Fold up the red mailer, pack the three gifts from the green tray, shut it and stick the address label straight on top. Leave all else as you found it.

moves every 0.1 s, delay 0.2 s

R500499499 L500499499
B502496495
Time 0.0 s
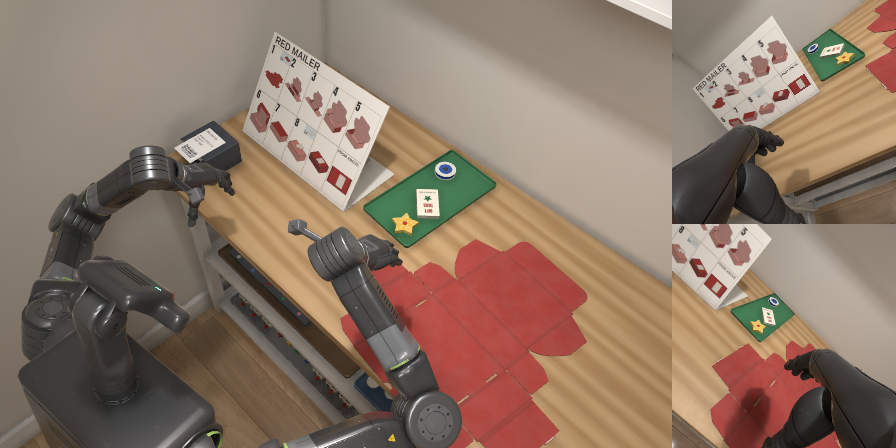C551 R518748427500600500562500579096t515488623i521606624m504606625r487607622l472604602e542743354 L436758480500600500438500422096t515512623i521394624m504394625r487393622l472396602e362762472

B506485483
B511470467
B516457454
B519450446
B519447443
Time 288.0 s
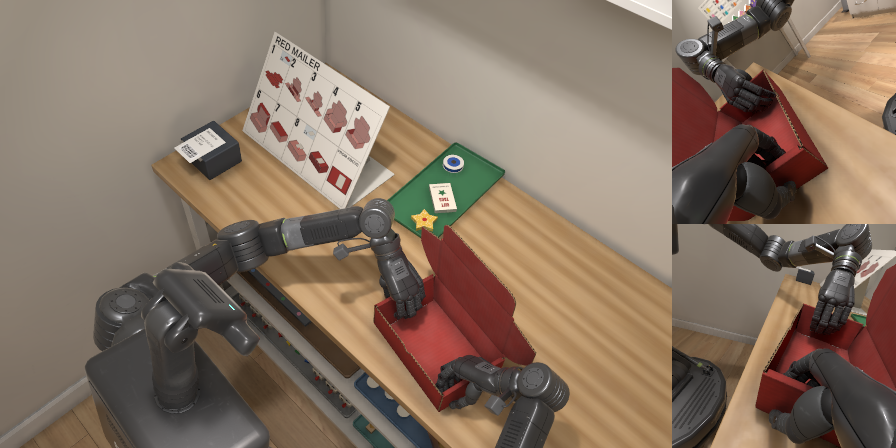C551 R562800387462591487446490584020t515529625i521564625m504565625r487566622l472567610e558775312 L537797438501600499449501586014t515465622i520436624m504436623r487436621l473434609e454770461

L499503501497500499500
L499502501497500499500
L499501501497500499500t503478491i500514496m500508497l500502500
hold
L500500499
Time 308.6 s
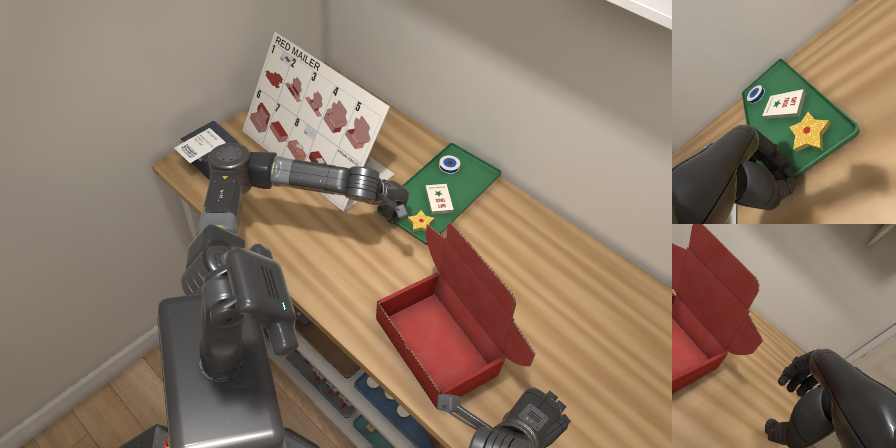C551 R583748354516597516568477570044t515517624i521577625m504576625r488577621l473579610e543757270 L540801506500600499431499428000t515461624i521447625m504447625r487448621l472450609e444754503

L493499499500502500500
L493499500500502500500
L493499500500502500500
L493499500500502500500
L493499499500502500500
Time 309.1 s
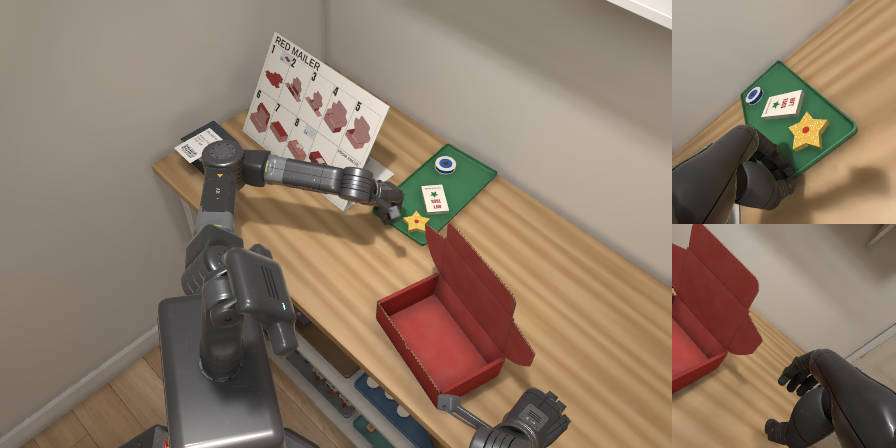C551 R583748354516597516568477570044t515517624i521577625m504576625r488577621l473579610e543757270 L537801505500600499428500430000t515461624i521447625m504447625r487449621l472450609e440751503

L493499500500502500500
L493499500500502500500t500484494r501502499
L493499500500502500500
L493499500500502500500
L493499500500502500500
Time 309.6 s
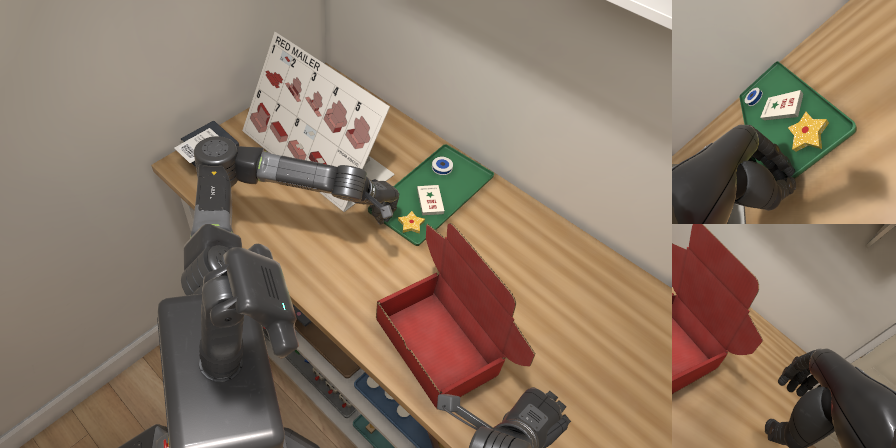C551 R583748354516597516568477570044t515517624i521577625m504576625r488577621l473579610e543757270 L533801506500600500426500433000t515460624i521447625m504447625r488449621l472450609e436748503

L493499500500502500500
L494499499500502500500
L494499499500502500500
hold
L497499499500501500500
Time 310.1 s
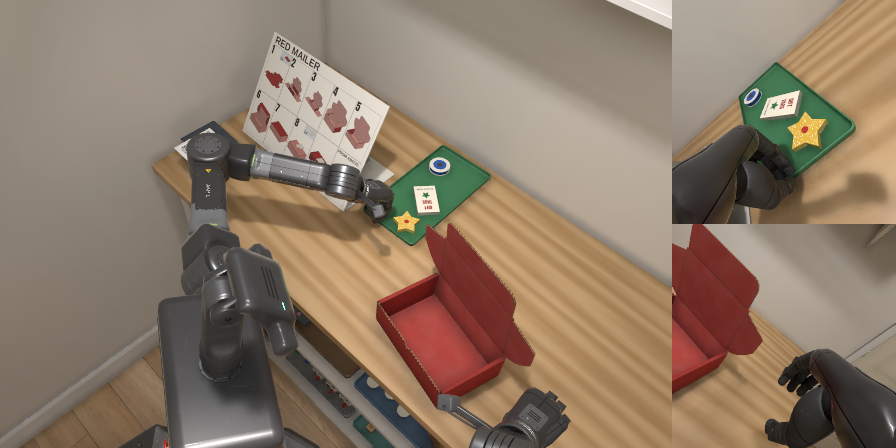C551 R583748354516597516568477570044t515517624i521577625m504576625r488577621l473579610e543757270 L531801506500600499423500436000t515460624i521447626m504447625r488449621l472450609e432745503

L499499499
hold
Lt500485494r500501500
Lt500491497i500506498m500502499
L499498499t500498500i500501500m500501500r500501500
L499496499t500501500i500499500m500499500r500499500l500499500
L499492499t500501500i500498500m500498500r500498500l500498500
L502488500501501500500t500502499m500497499r500497500l500497500
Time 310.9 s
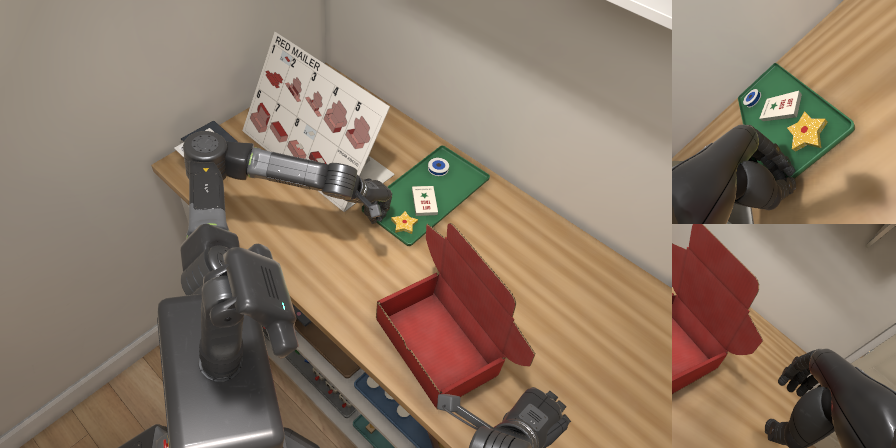C551 R583748354516597516568477570044t515517624i521577625m504576625r488577621l473579610e543757270 L530801506500600499423500437000t515461624i521446626m504447625r488449621l472450609e432744503

L506484500502504501500t500502500i500497500m500497500r500497500l500496500
L512484501502507502500t500508500i500492500m500492500r500492500l500491500
L519485503503510502500t500513501i500487500m500487501r500487500l500482500
L523488506503513502500t500517500i500485500m500488500r500482500l500481500
L525492508503515501500t500518500i500482500m500487500r500481500l500483501
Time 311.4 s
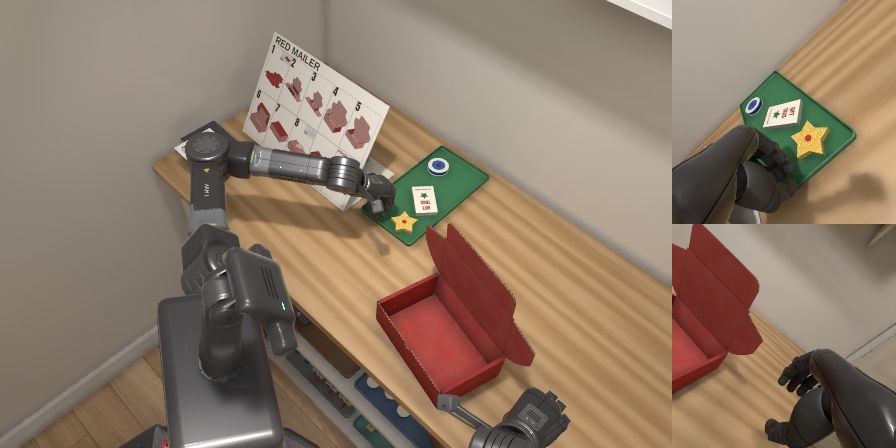C551 R583748354516597516568477570044t515517624i521577625m504576625r488577621l473579610e543757270 L533795507498600502418500442011t515466624i521440626m504441625r488443621l472443609e436747503

L524496509503515501500t500518500i500482500m500485500r500480500l500480500
L524496509503515501500t500519500i500482500m500483501r500485501l501483499
L524496508503515501500t500515500i500485499m500482500r500484500l501487497
L524496509503515500500m500487500l501492497
L524498510503515500500
